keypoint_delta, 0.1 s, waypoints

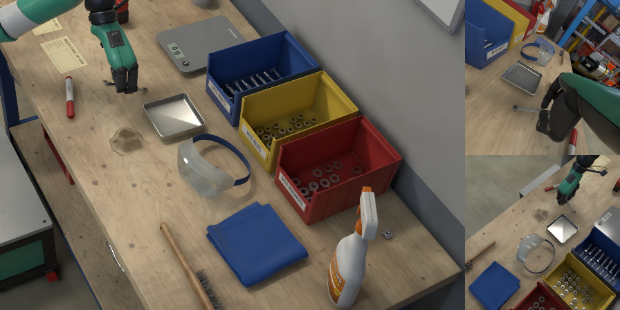R -127 1331 1373, 0 100 0, 42 0 -91, 0, tips 24 44 134, 27 70 136, 9 54 86. Camera 1378, 8 75 66, 99 -11 0

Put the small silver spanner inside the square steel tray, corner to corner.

R494514497t500502500i500498499
